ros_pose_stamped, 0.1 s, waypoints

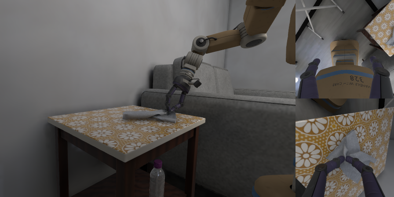R 231 -533 538, 44 23 -87, 77 41 49, 0, tips 0 -8 146, 0 9 147. L 284 -10 919, 0 0 -100, 0 -100 0, 126, tips 0 75 146, 0 -74 147. Camera 386 98 650, -9 -99 -11, -100 9 3
right_pose: {position: {x: 0.2306, y: -0.5329, z: 0.5379}, orientation: {x: 0.499, y: 0.828, z: 0.219, w: 0.131}}
right_gripper: {position: 0.0000}
right_thumb: {thumb_x: 0.0000, thumb_y: -0.0078, thumb_z: 0.1456}
right_index: {index_x: 0.0000, index_y: 0.0086, index_z: 0.1467}
left_pose: {position: {x: 0.2839, y: -0.0097, z: 0.9186}, orientation: {x: -1.000, y: 0.000, z: 0.002, w: 0.000}}
left_gripper: {position: 0.1261}
left_thumb: {thumb_x: 0.0000, thumb_y: 0.0746, thumb_z: 0.1460}
left_index: {index_x: 0.0000, index_y: -0.0740, index_z: 0.1465}

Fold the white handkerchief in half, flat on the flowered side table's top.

right_pose: {position: {x: 0.2313, y: -0.5339, z: 0.5471}, orientation: {x: 0.499, y: 0.828, z: 0.219, w: 0.131}}
right_thumb: {thumb_x: 0.0000, thumb_y: -0.0069, thumb_z: 0.1453}
right_index: {index_x: 0.0000, index_y: 0.0069, index_z: 0.1455}
left_pose: {position: {x: 0.2843, y: -0.0098, z: 0.9187}, orientation: {x: -1.000, y: 0.000, z: 0.000, w: 0.000}}
